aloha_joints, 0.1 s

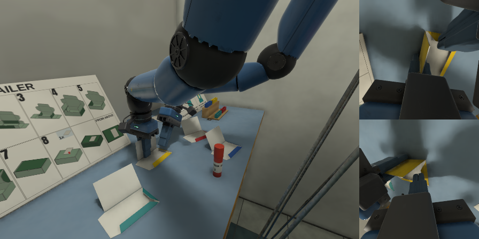R joints -9 14 67 34 -80 -2, 492 -24 33, -5 55 -84, 8 -83 -55, 0. L joints -22 22 58 0 -80 -63, 522 37 13, 0 0 -100, -100 -9 0, 4. Torso joints 746. Base. Camera 131 363 321, 55 -75 -35, -81 -59 -2
[-0.383, 0.386, 1.009, 0.005, -1.395, -1.098, 0.05, -0.162, 0.239, 1.171, 0.590, -1.399, -0.033, 0.00, 0.746, 0.000, 0.000, 0.000]

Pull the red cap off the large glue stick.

[-0.377, 0.414, 0.958, 0.004, -1.373, -1.104, 0.47, -0.091, 0.225, 1.233, 0.585, -1.479, -0.064, 0.05, 0.746, 0.000, 0.000, 0.000]
